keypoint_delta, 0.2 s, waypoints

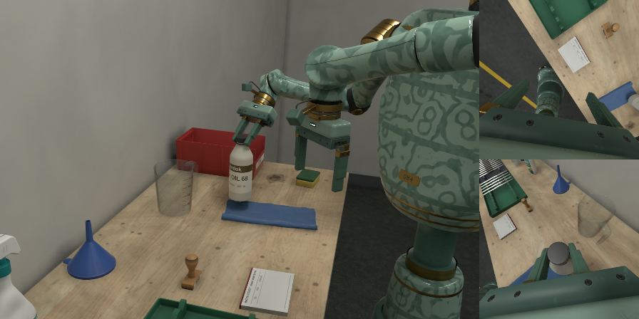R 22 443 1337, -45 71 -54, -77 -1 64, 37. L 170 358 879, 0 100 0, -49 0 87, 110. Camera 1570, 1 35 94, 100 -3 0

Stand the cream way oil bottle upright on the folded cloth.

R501518479482498516537499467 L500500500
